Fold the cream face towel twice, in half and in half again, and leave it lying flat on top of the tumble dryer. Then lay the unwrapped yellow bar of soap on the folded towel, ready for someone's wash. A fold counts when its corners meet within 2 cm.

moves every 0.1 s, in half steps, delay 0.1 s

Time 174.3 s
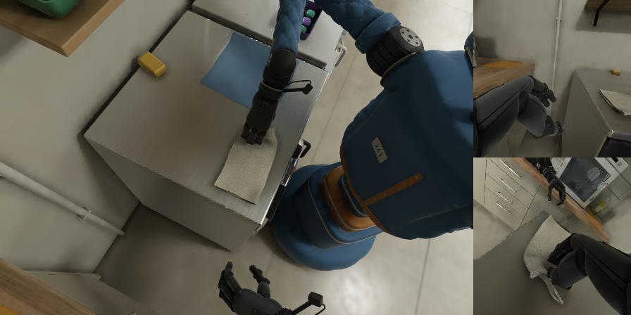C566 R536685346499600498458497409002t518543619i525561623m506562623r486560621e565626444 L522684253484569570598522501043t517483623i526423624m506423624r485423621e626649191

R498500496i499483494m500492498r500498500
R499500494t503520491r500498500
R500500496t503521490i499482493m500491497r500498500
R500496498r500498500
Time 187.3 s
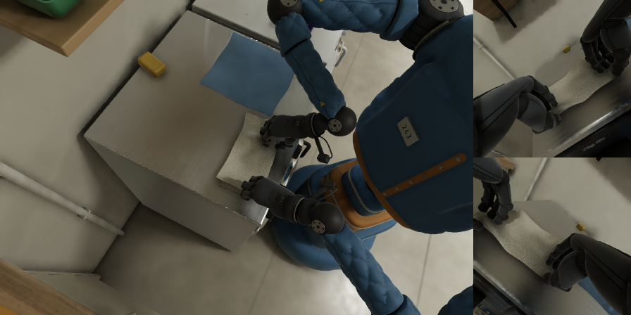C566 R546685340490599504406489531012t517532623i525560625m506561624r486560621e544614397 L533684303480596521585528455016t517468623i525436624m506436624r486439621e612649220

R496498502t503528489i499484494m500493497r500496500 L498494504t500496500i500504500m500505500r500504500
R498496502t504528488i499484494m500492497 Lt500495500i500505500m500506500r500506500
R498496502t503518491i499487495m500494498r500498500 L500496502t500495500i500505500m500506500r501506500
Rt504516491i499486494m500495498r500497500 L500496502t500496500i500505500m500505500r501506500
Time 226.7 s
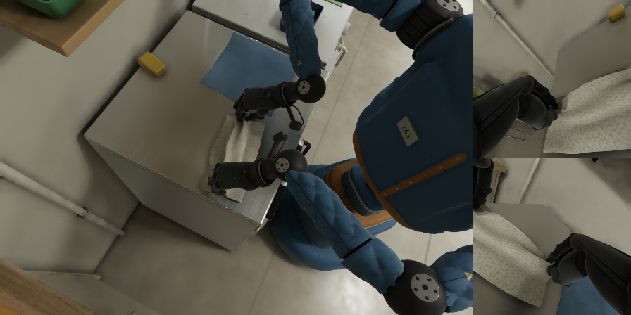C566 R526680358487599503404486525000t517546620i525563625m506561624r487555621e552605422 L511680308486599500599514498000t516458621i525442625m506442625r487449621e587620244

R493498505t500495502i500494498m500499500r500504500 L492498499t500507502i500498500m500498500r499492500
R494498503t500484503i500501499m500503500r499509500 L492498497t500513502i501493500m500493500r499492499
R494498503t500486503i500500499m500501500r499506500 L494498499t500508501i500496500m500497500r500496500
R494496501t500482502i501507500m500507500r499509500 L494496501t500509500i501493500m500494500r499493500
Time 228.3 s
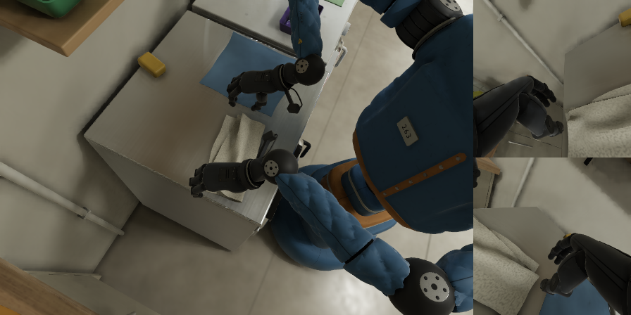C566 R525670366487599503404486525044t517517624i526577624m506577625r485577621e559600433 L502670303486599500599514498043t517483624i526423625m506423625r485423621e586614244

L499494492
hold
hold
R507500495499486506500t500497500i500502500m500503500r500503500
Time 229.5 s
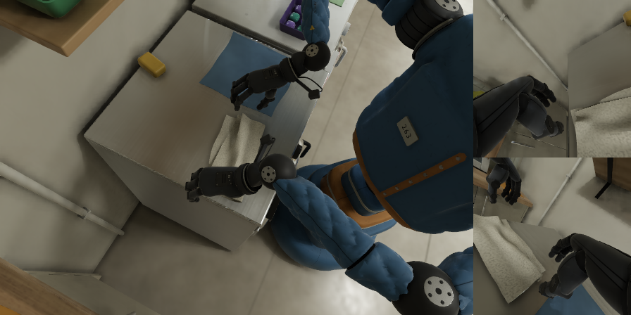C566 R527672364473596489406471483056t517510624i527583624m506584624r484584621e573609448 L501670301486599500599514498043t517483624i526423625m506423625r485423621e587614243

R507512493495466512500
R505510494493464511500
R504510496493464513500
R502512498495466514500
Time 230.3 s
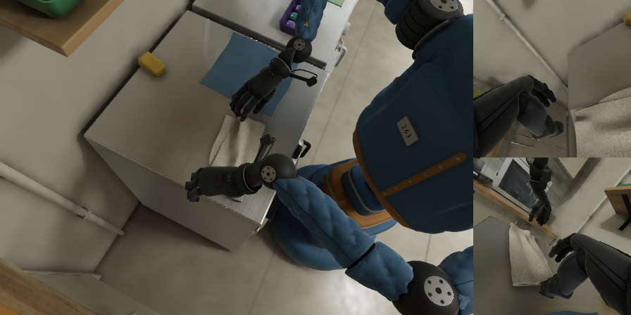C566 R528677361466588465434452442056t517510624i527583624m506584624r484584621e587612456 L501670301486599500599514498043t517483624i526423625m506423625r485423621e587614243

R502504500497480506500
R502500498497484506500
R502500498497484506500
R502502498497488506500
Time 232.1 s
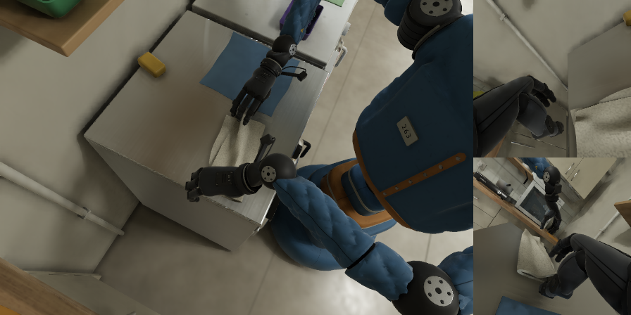C566 R528681361469584455453446431056t517510624i527583624m506584624r484584621e587615457 L501670301486599500599514498043t517483624i526423625m506423625r485423621e586614243

Re502508498
hold
hold
Re504508500
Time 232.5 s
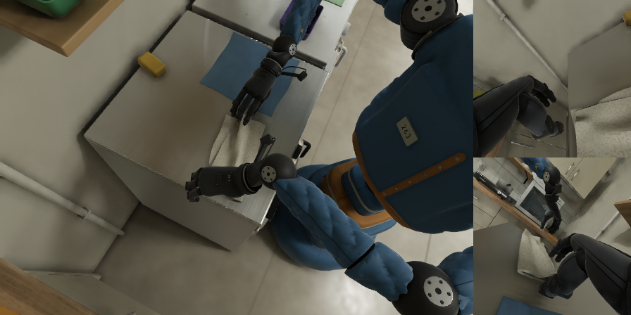C566 R528681361469584455453446431056t517510624i527583624m506584624r484584621e588616457 L501670301486599500599514498043t517483624i526423625m506423625r485423621e586614243

R496498496
R489504491
R481502486
R484500482
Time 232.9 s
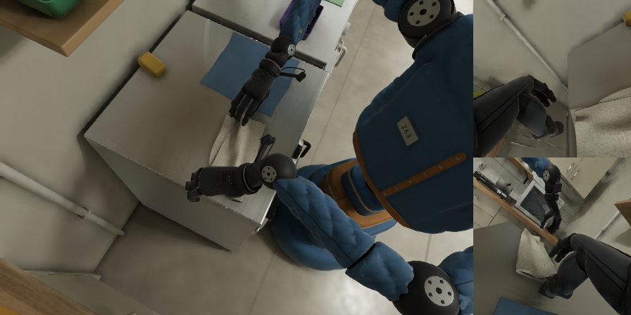C566 R526681360469584455453445431056t517510624i527583624m506584624r484584621e587618456 L501670301486599500599514498043t517483624i526423625m506423625r485423621e587614243

R488498483
R489496487
R486496495t500499500
R480494500
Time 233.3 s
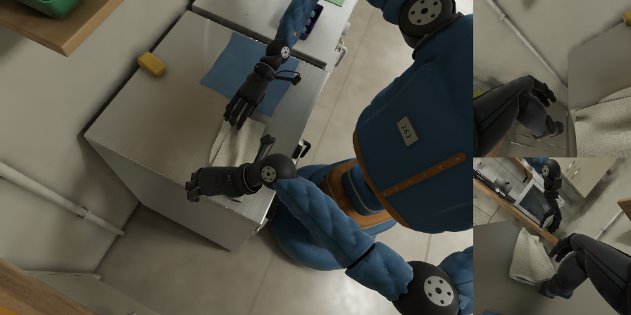C566 R522681357469584455453446431056t517510623i527583624m506584624r484584621e584621454 L501670301486599500599514498043t517483624i526423625m506423625r485423621e587614243

R477492504e500520496
R474492503e503530494
R473496505e509540495
R469494507e507542493
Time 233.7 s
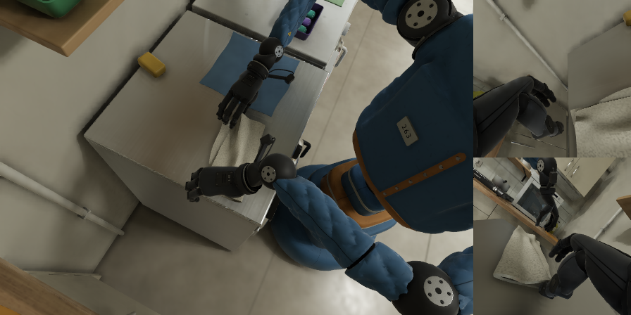C566 R516681358469584455453446431057t517510623i527583624m506584624r484584621e585626453 L501670301486599500599514498043t517483624i526423625m506423625r485423621e587614243

R471496509e505540490
R471494509e501536488
R473496509e499530488
R473496511e495526487
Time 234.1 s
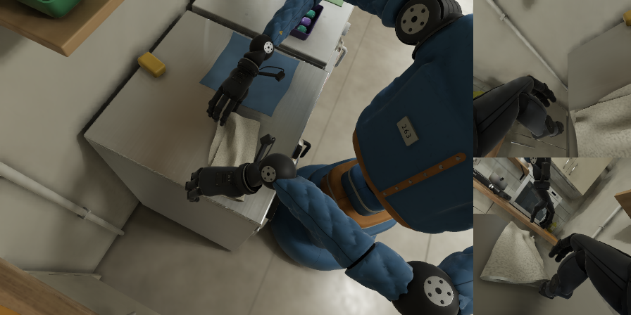C566 R510681360469584455453446431057t517510623i527583624m506584624r484584621e586633452 L501670301486599500599514498043t517483624i526423625m506423625r485423621e587614243

R473494511e493522487
R476494514e495518489
R483492512e495512491
Re496508496
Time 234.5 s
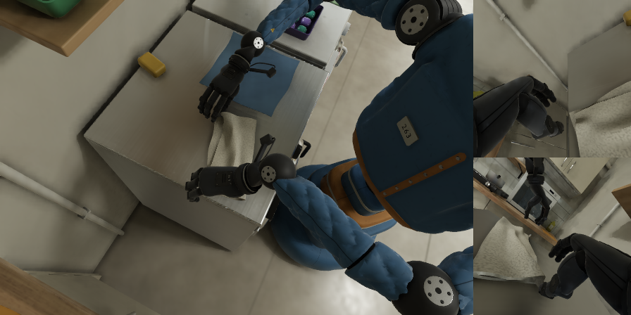C566 R504680363469584455453445431057t517510623i527583624m506584624r484584621e586636450 L501670301486599500599514498043t517483624i526423625m506423625r485423621e587614243

hold
hold
hold
hold
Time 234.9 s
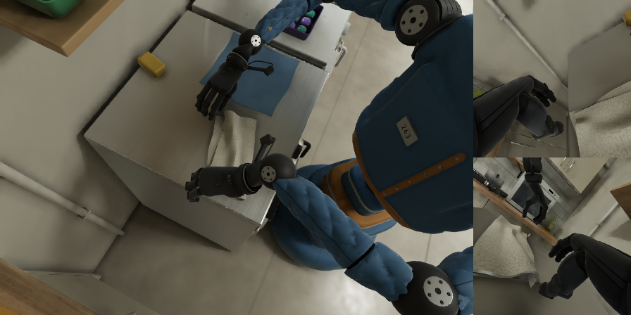C566 R503680364469584455453445431057t517510623i527583624m506584624r484584621e585636450 L501670301486599500599514498043t517483624i526423625m506423625r485423621e587614243

Re490486499
Re484474500
Re484474500
hold
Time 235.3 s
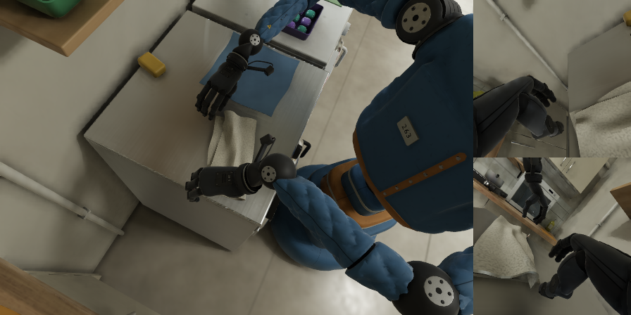C566 R503680364469584455453445431057t517510623i527583624m506584624r484584621e584633450 L501670301486599500599514498043t517483624i526423625m506423625r485423621e587614243

Re488482499
hold
Re488482499
hold
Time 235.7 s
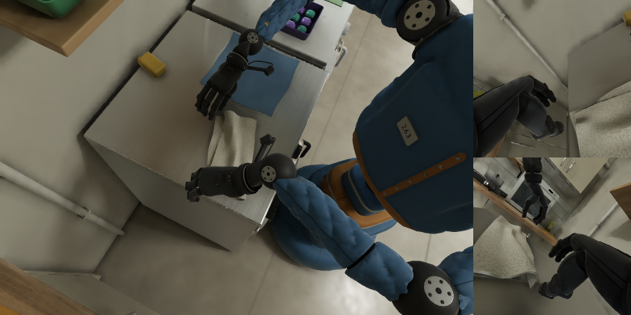C566 R503680363469584455453445431057t517510623i527583624m506584624r484584621e582628451 L501670301486599500599514498043t517483624i526423625m506423625r485423621e587614243

Re488484497
L504496498
Re490486497
hold
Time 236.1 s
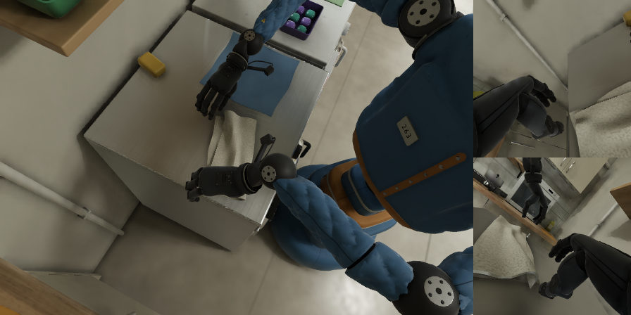C566 R503680363469584455453446431057t517510623i527583624m506584624r484584621e580625451 L501670301486599500599514498043t517483624i526423625m506423625r485423621e587614243

Re490488497
R504494500502506496500t500503500i500499500m500499500r500498500 L502498496
R504480500505516492500t500507500i500496500m500498500 L499496492
R508472501505526488500t500502500i500499500m500499500r500499500 L497496488
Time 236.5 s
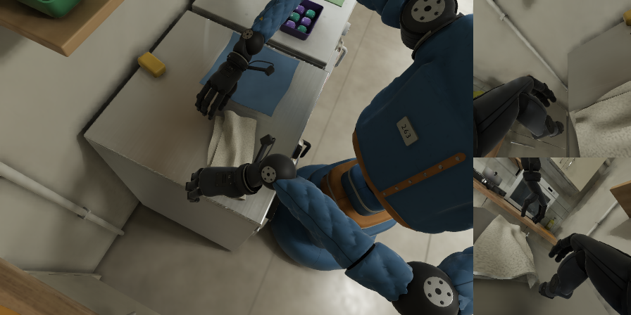C566 R503679364469585458447448433053t517512624i527582624m506583625r484582621e579620451 L501670300486599500599514498043t517483624i526423625m506423625r485423621e587614243

R510468499505532486500t500499500m500499500 L496496483
R513470495506532485500e496470502 L496498481
R519476490508532485500e494488497 L494498481
R524484486508532485500 L494498483
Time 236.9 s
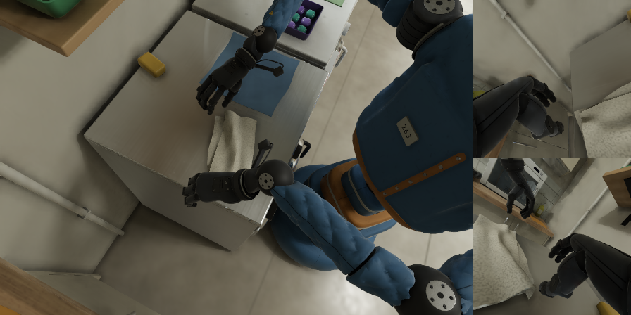C566 R506673364470591470427458446054t517512624i527582624m506582625r484582621e579614452 L499670297486599500599514498043t517483624i526423625m506423625r485423621e587614242

R524486480508532485500 L496496485
R525492476508532485500 L497496486
R523496474508532485500 L497496486
R523500476508532485500 L497496488
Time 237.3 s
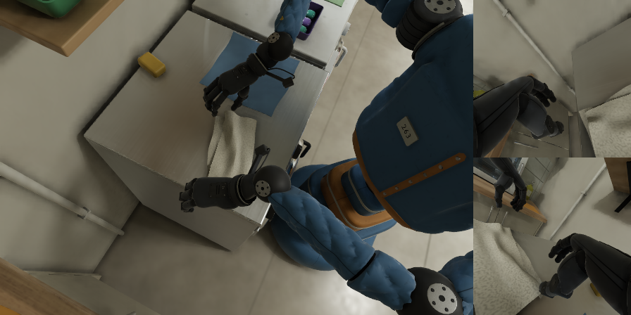C566 R510672359475595481412470464054t517512623i527582624m506582625r484582621e574614448 L498670294486599500599514498043t517483624i526423625m506423625r485423621e587614241

R523500476507532487500
R523500476507532487500
R523500476508532485500
R521500476508532485500
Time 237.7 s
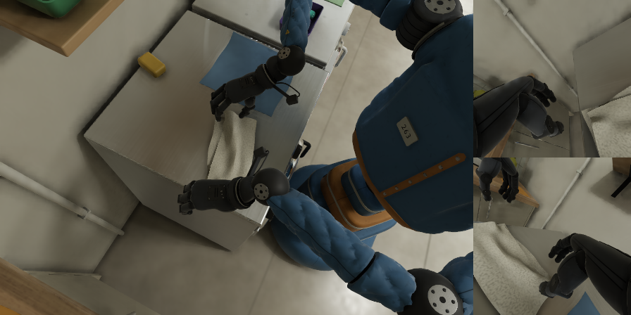C566 R515673356482598490403480483054t517512624i527582624m506582625r484582621e567615442 L497670293486599500599514498043t517483624i526423625m506423625r485423621e587614241

R521498476508532485500
R522500478508532485500
R520500480508532485500
R516498482505528486500e467498446
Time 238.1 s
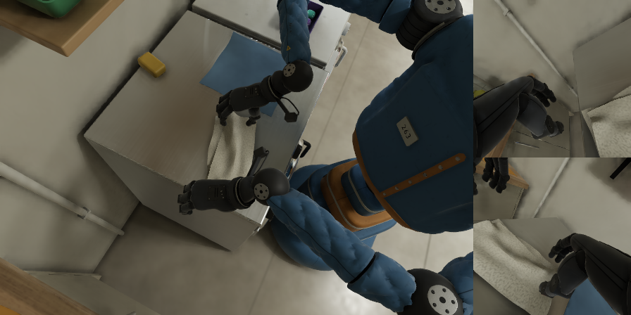C566 R520674351494600499401494509054t517512623i527582624m506582625r484582621e555617427 L497670293486599500599514498043t517483624i526423625m506423625r485423621e587614241

R509498489505516494500
hold
R504498500500500500500
hold
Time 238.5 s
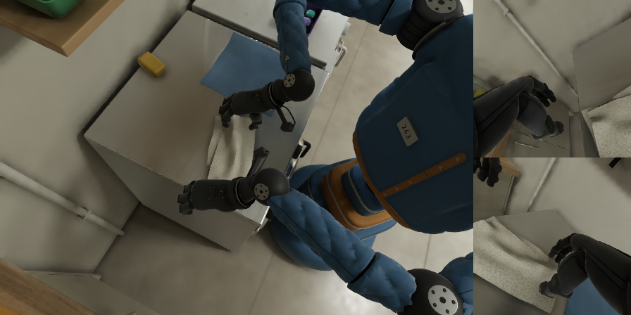C566 R521674350496600501401496517054t517512623i527582624m506582625r484582621e553617423 L497670293486599500599514498043t517483624i526423625m506423625r485423621e587614241

R501500490500500500500t500496500i500504500m500504500r500504500
R497508468500502500500
R493518449500506500500
R492528445500506500500t500498500 L502498496
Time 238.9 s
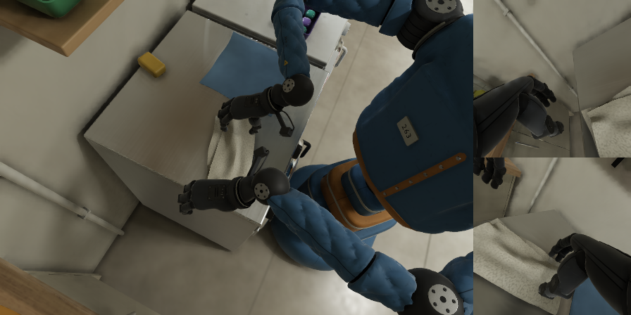C566 R520675345497600501402497518060t517509624i527585624m506585625r484586621e551618420 L497670293486599500599514498043t517483624i526423625m506423625r485423621e587614241

R493536455500506500500
R499540476500506500500
R501534490500506502500t500497500i500503500m500503500r500503500
R500518498 L504496500
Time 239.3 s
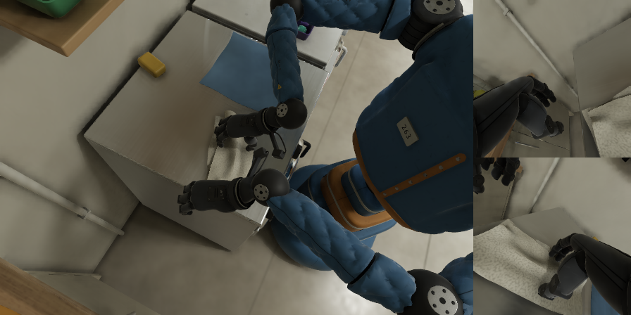C566 R518684337497600501403497523062t517507624i527586624m506586625r484586621e548623409 L497670293486599500599514498043t517483624i526423625m506423625r485423621e587614241

R496502500t500497500i500503500m500503500r500503500e498496496
R496500502t501495500i500505500m500505500r500503500
R496500502
R496500502t501493500i501506500m500507500r500504500
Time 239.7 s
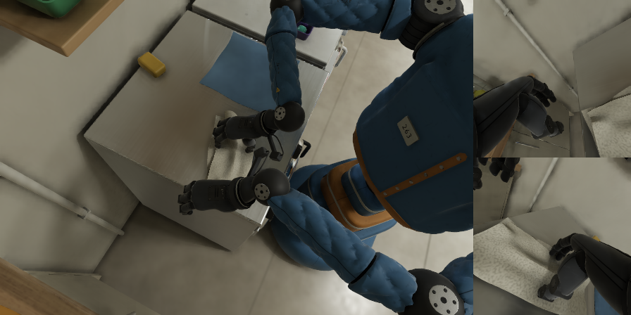C566 R517685337497600501403496523071t516503623i528591624m506591624r483591621e548624408 L497670293486599500599514498043t517483624i526423625m506423625r485423621e587614241

R496500502
R498500502t501491500i501507500m500509500r500505500
R498500502
R498500502t501491499i500504500m500508500r500505500
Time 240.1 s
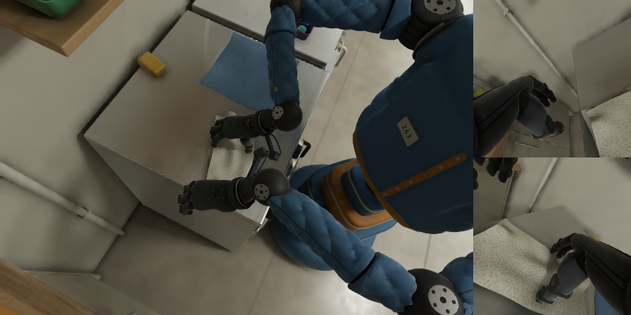C566 R516685338497600501403496523084t517497624i528597625m506598625r483595621e548623409 L497670293486599500599514498043t517483624i526423625m506423625r485423621e587614241

R498500502i500501500
Rt501495499m500503500
Rt500502501i500498501m500499500r500498500
R504500500t500510502i500495501m500496500r500496500
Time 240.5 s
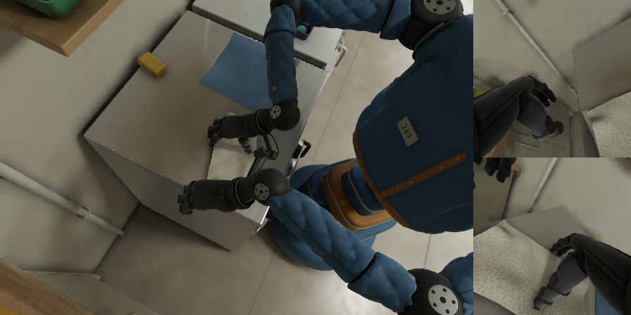C566 R515685338497600501403497523095t517490623i528599625m506603625r483598621e548623409 L497670293486599500599514498043t517483624i526423625m506423625r485423621e587614241

Rt500521504i499489502m500493501
Rt501530503i499485501m500492500
Rt501523502i499490501r500498500
Rt501509500i500498500m500498500r500498500
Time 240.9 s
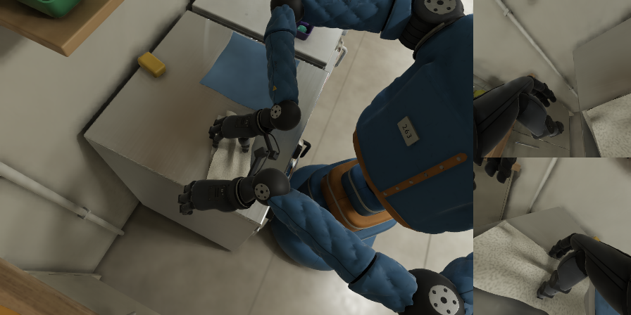C566 R515685338497600501403497523061t517512626i527585626m506595625r483595621e548623409 L498670293486599500599514498043t517483624i526423625m506423625r485423621e587614241

Rt500497499i500503499r500496500
Rt500494499i501504499
Rt500493499r500497500
Rt500493499r500497500
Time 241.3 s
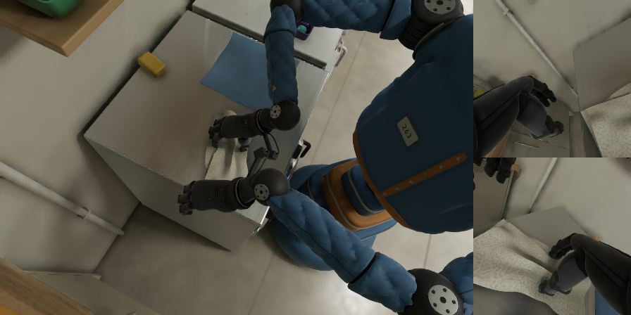C566 R515685338497600501403497523065t517510625i527588626m506595625r483591621e548623409 L497670293486599500599514498043t517483624i526423625m506423625r485423621e587614241

Rt500493499
Ri500501499
Rt500495499r500499500
Rr500499500
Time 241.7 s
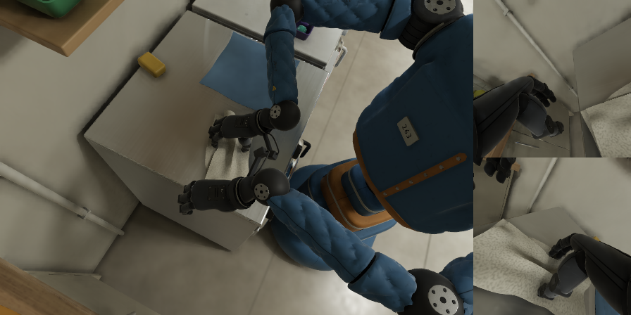C566 R515685338497600501403497524071t516505624i527589625m506595625r484589621e548623409 L497670293486599500599514498043t517483624i526423625m506423625r485423621e587614241

Rt500494499i500505500r499506500
Rt501488499i501509500m500504499r499511500
Rt501488499m500504500
Rt501489499
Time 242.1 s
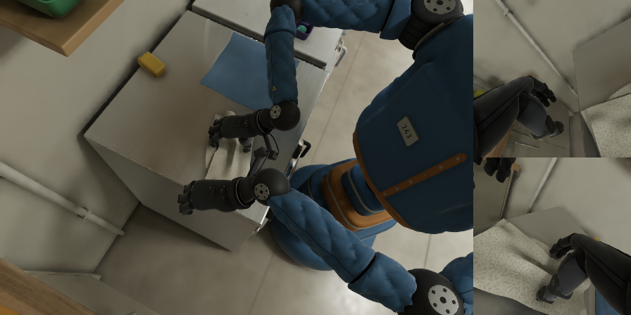C566 R515685338497600501403497524086t517495623i528597625m506598625r483598621e548623409 L497670293486599500599514498043t517483624i526423625m506423625r485423621e587614241

hold
Ri500501500
hold
Rt500501500
R504494500t500502501
R504484500t500503501
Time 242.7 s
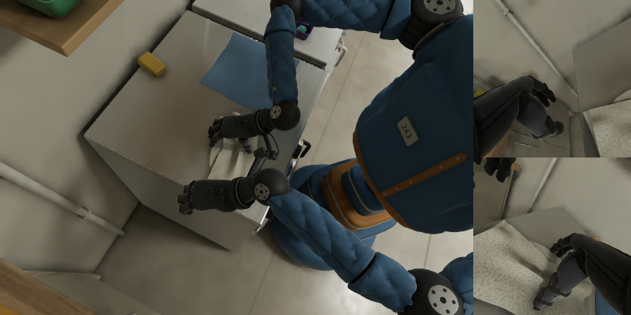C566 R515685338497600501403497524093t517489623i528599625m506599625r483599621e548623409 L497670293486599500599514498043t517483624i526423625m506423625r485423621e587614241

R502478500t500504501
R502484498e506526503
Rt500502500e514552503
Re516560502
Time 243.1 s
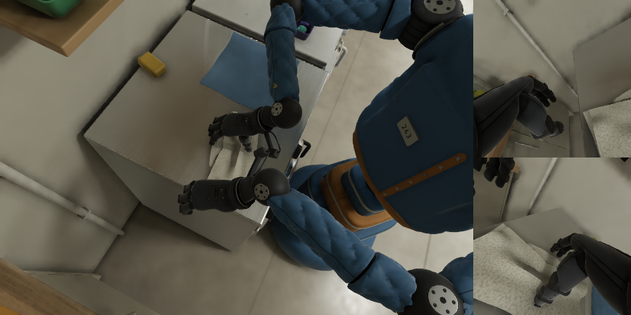C566 R515682338497600501403497523089t517494624i528599625m506599625r483599621e549628410 L497670293486599500599514498043t517483624i526423625m506423625r485423621e587614241

Re518558498
Re521558494
Re523556492
Re523558490
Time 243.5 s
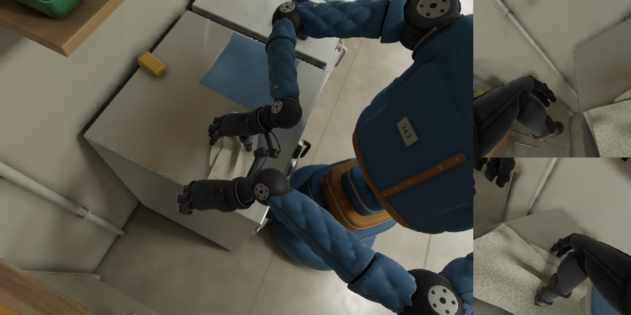C566 R515682338497600501403497523088t517494623i528599625m506599625r483599621e552637410 L497670293486599500599514498043t517483624i526423625m506423625r485423621e587614240

Re524556486
Re526556483
Re528554479
Re531554477
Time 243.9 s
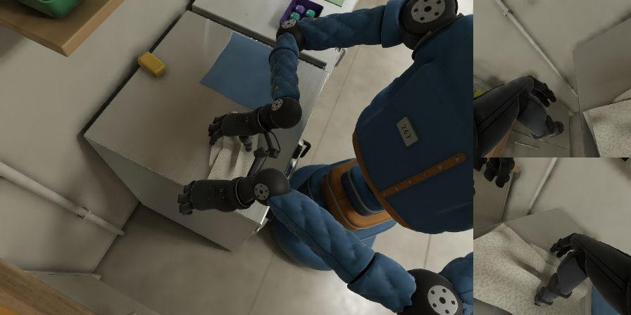C566 R515682338497600501403497523089t517494623i528599625m506599625r483599621e560652406 L497670293486599500599514498043t517483624i526423625m506423625r485423621e587614240

Re533552473
Re533550469
Re534548465
Re536546464
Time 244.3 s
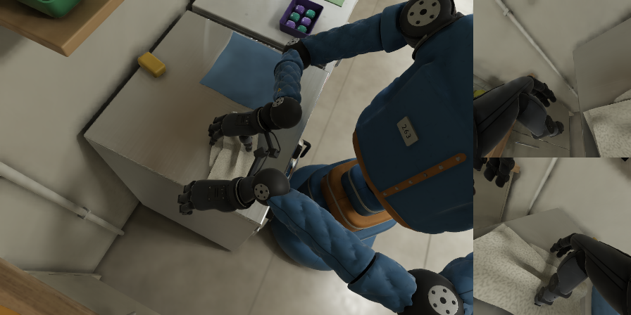C566 R515682338497600501403497523089t517494623i528599625m506599625r483599621e567663400 L497670293486599500599514498043t517483624i526423625m506423625r485423621e587614240

Re536544460
Re539540456
Rt500502500i500498500m500499500r500498500e539536456
R504486500500488504500t500508500i499492500m500494500r501493500e526522483
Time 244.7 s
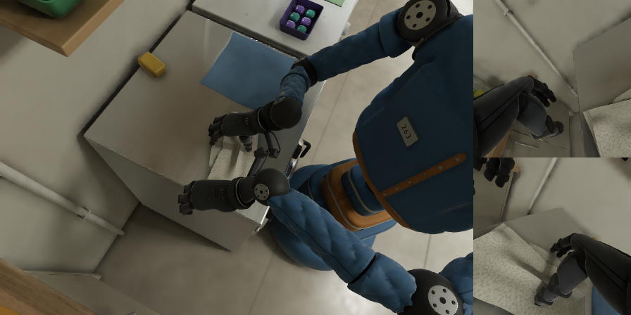C566 R515682338497600501403497523089t517494623i528599625m506599625r483599621e573671394 L497670293486599500599514498043t517483624i526423625m506423625r485423621e587614241

R504474500497472510500t499512500i499488500m500489500r501488500e510506517
R504464504495466512500t499512500i499488500m500489500r501488500
R504462504495464512500t500502500i500499500m500500499r500495500
R507464509495464512500t501512500i500494500m500497499r500496500
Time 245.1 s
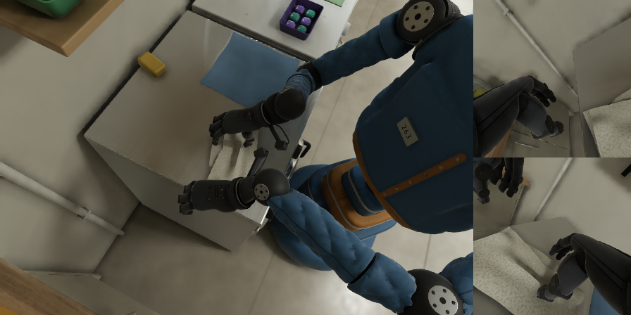C566 R515677338491600497400491504064t517506624i527586625m506588625r484587621e577673398 L497670293486599500599514498043t517483624i526423625m506423625r485423621e587614241

R508466515493464511500t500503500i500497500m500496500
R509474525493464511500t500509500i500495500m500496500
R511482531493464511500t500498500i500499500
R512490535493464511500t500498500m500498500
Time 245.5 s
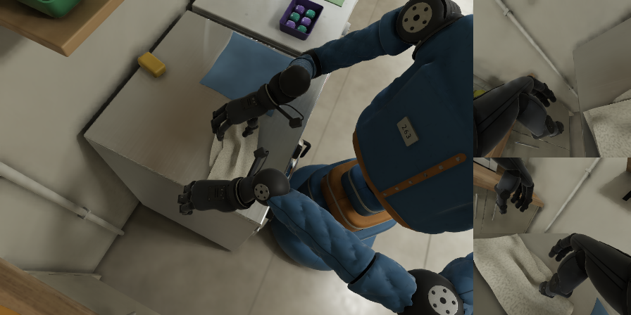C566 R516671342484598489404482477055t517513624i527583625m506586624r484584621e581671412 L497670293486599500599514498043t517483624i526423625m506423625r485423621e587614240

R512494535495464512500i500501500
R512498535495464512500
R512498535493464511500
R512498537493464511500
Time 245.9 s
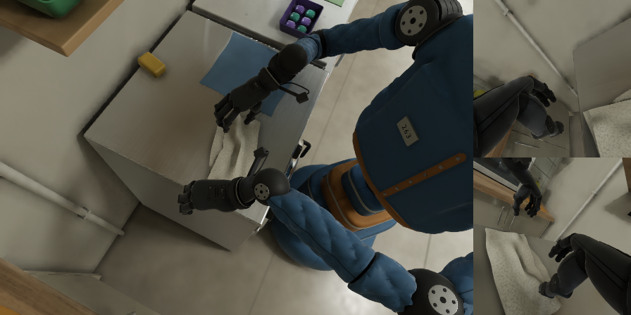C566 R518670349480596481414474456057t517510624i527583625m506584624r484584621e588667426 L497670293486599500599514498043t517483624i526423625m506423625r485423621e587614241

R510498537495464512500
R510500535495464512500
R511502533493464511500
R511508531493464511500
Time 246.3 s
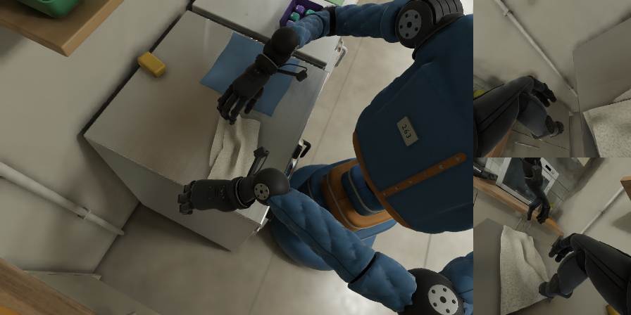C566 R520671357478593470435463433057t517510624i527584625m506584624r484584621e597654445 L497670293486599500599514498043t517483624i526423625m506423625r485423621e587614241

R509518527495466512500e513470528
R506526519495466510500e508502503
R503530510495464510500e502522484
R502526502495474508500e498524482
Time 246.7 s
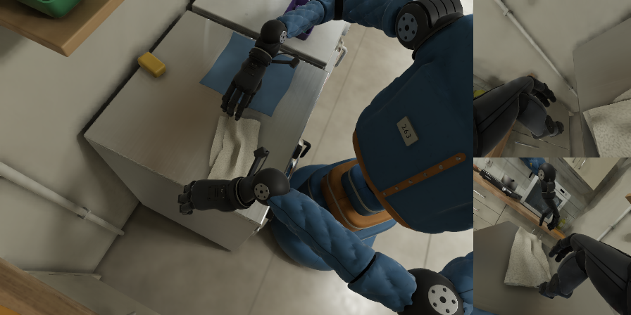C566 R521675363480590460457456421057t517510624i527584625m506584624r484584621e599652448 L497670293486599500599514498043t517483624i526423625m506423625r485423621e587614240

R502522496
R504518496
R502512498
R502508498
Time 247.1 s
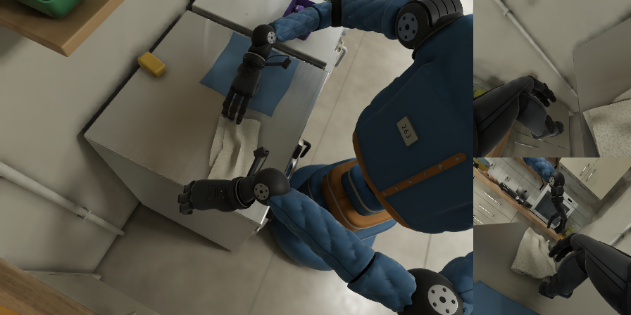C566 R521680362482588457465453419057t517510624i527584625m506584624r484584621e600655446 L497670293486599500599514498043t517483624i526423625m506423625r485423621e587614240

hold
hold
hold
R490496497496500504500r500497500
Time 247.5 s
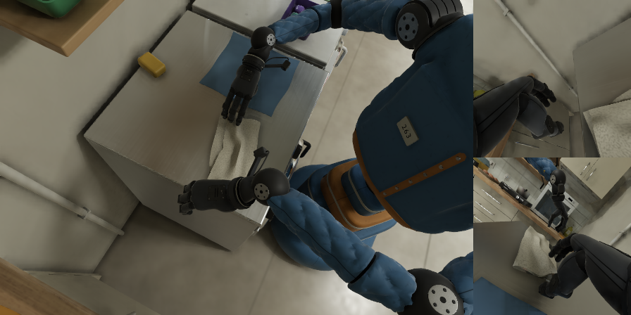C566 R521682362482589457465454419057t517510624i527584625m506584624r484584621e599655445 L497670293486599500599514498043t517483624i526423625m506423625r485423621e587614240

R479496494489500505500t500507500i500496500m500498500r500495500
R479496488t500502500i500498500r500498500
R486498482498500502500t500504500i500495500m500495500r500495500
R492498481t500503500i500495500m500495500
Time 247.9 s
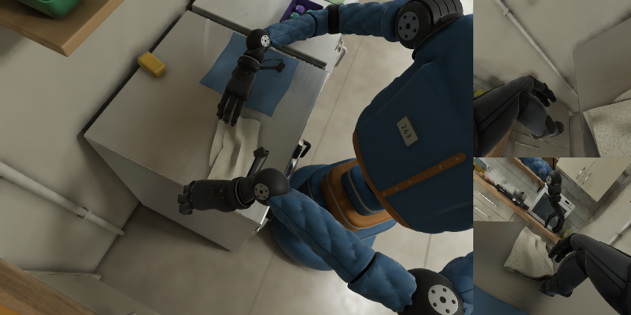C566 R517681360480586453466449421051t517514624i527581625m506582625r484580621e597659442 L497670293486599500599514498043t517483624i526423625m506423625r485423621e587614240

R498498484t500501500i500499500m500499500r500497500
R500494484t500511498i500495499m500497499r500496500
R500490484t500501500i500499500m500498500r500499500
R501484486t500505500i500496500r500496500
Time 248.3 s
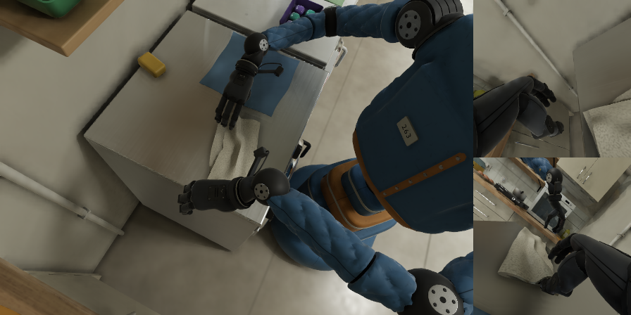C566 R516681356480586453466449421040t517520623i526576624m506578624r485575621e595659440 L497670293486599500599514498043t517483624i526423625m506423625r485423621e587614240

R503478490t500496500i500501500r500502500
R505474492i500501500r500502500
R507472493t500497500
R509472493
